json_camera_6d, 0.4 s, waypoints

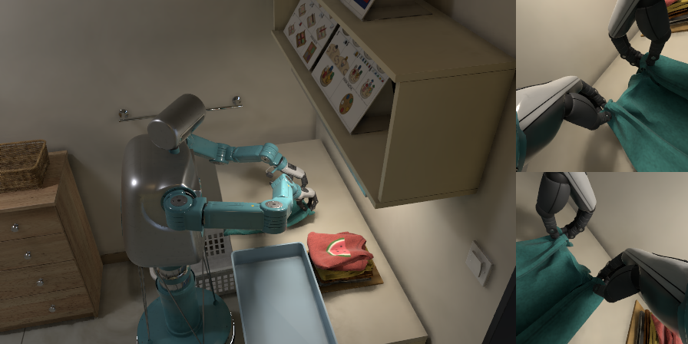R 202 151 1960, 12 77 63, 87 -39 30, 1, tips 16 41 122, 21 58 125, 4 57 124. L 173 76 2064, 13 80 59, -99 9 10, 2, tips 17 -42 123, 22 -59 125, 5 -58 125. Base. Camera 1378, -3 -80 -60
{"right": {"position": [0.202, 0.151, 1.960], "rotation": [-0.476, -0.512, 0.715, 0.871, -0.386, 0.303], "gripper": 0.001, "thumb": [0.016, 0.041, 0.122], "index": [0.021, 0.058, 0.125], "middle": [0.004, 0.057, 0.124]}, "left": {"position": [0.173, 0.076, 2.064], "rotation": [-0.032, 0.600, -0.799, -0.991, 0.085, 0.104], "gripper": 0.002, "thumb": [0.017, -0.042, 0.123], "index": [0.022, -0.059, 0.125], "middle": [0.005, -0.058, 0.125]}, "base": [0.000, 0.000, 0.000]}

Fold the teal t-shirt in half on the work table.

{"right": {"position": [0.187, 0.132, 1.941], "rotation": [-0.475, -0.513, 0.715, 0.871, -0.390, 0.300], "gripper": 0.000, "thumb": [0.017, 0.053, 0.117], "index": [0.020, 0.047, 0.121], "middle": [0.004, 0.053, 0.122]}, "left": {"position": [0.157, 0.056, 2.044], "rotation": [-0.032, 0.602, -0.798, -0.984, 0.120, 0.130], "gripper": 0.000, "thumb": [0.017, -0.055, 0.117], "index": [0.020, -0.049, 0.121], "middle": [0.005, -0.054, 0.123]}, "base": [0.000, 0.000, 0.000]}
